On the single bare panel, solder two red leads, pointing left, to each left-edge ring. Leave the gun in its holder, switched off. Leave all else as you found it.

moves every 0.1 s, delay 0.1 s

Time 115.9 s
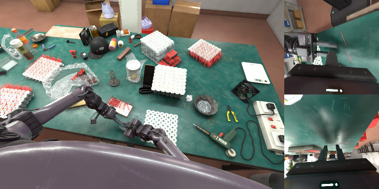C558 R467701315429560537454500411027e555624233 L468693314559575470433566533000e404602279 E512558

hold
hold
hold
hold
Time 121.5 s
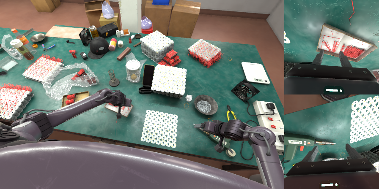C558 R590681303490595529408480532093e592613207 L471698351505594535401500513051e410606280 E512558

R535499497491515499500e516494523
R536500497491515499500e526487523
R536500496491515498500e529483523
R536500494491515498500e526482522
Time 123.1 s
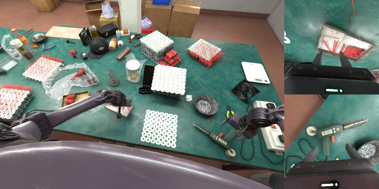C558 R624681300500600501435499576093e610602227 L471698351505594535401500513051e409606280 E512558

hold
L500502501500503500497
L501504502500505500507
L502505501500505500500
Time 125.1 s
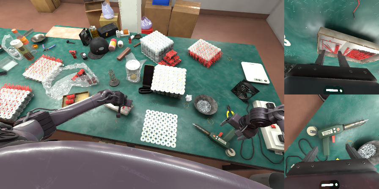C558 R624682300500600501435499576093e610602228 L473701354510593536402502522041e411606282 E512558

L492510496498500503492
hold
L490510498498499504491
hold
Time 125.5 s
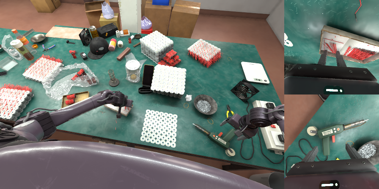C558 R623682300500600501435499576093e610602228 L474701353511593536403503523029e411606283 E512558

hold
L497503501500500501500
L497502500500500501516
L498500500
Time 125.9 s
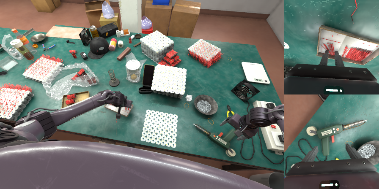C558 R624681300500600501435499576093e611602227 L473703352509594534403501522020e412606282 E512558

L498498500
L499495500
L499493499500500501500e500497505
L499494498494500502500
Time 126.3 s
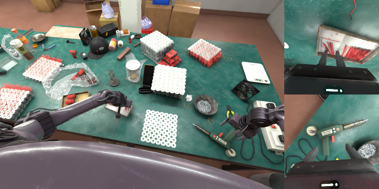C558 R624681300500600501435499576093e610601227 L472702352508594534402500522033e411606282 E512558

L499497498488500503500
L500498497486500503500
L499498496486499504500
L498497496485500504500
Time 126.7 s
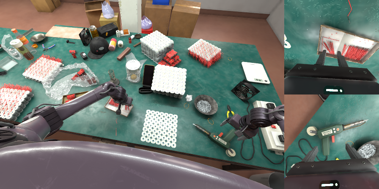C558 R624681300500600501435499576093e611601227 L472700351505598520403500522036e417606287 E512558

L498497496486500503500
L499498497491500502500
hold
hold
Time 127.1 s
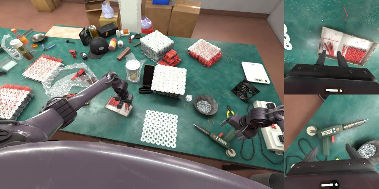C558 R624681300500600501435499576093e610601226 L472699350500600501402500522036e427605293 E512558

hold
hold
hold
L498499500
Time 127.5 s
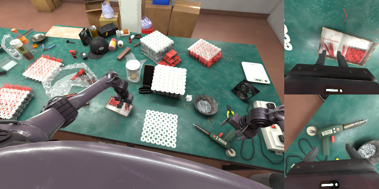C558 R624681300500600501435499576093e611601227 L472699350500600501403499522036e428605294 E512558

hold
hold
hold
L504497499500494495514
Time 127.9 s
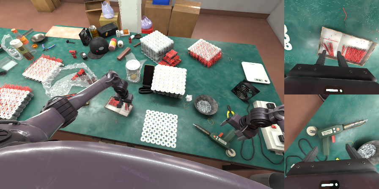C558 R624681300500600501435499576093e610601226 L472699350500600501403499522036e427605294 E512558

L509495499501488490500
L510494499501486489500
L510494499500486489500
L511495499500486489500
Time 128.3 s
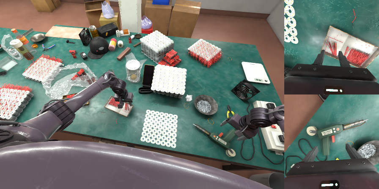C558 R624681300500600501435499576093e611601227 L476697350513599503401513505050e424607289 E512558

L511496499500486489500
L511495500501487489500
L511494501501487489500
L510494500500487489500
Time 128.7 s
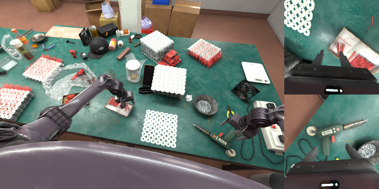C558 R624681300500600501435499576093e610601227 L480695350526596507405527487050e422609285 E512558

L509495501500487489500
L505501501501492493500
L502506500
L500508499
